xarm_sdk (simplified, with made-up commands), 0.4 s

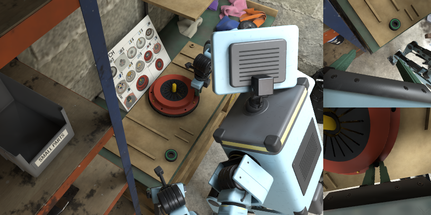R 429 -135 71, 0 0 -100, 1 -100 0, 14. L 288 398 154, 33 -35 -88, -72 -70 0, 110. Base. Camera 89 724 1237, 31 -48 -82, -84 -55 0
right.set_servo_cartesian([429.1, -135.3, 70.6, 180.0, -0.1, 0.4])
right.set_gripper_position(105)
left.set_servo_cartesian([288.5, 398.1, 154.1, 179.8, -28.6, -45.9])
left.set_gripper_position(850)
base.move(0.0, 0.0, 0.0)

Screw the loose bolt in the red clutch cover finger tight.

right.set_servo_cartesian([429.1, -135.3, 70.6, 180.0, -0.1, 0.5])
right.set_gripper_position(221)
left.set_servo_cartesian([288.5, 398.3, 154.2, 179.8, -28.6, -45.9])
base.move(0.0, 0.1, 0.0)
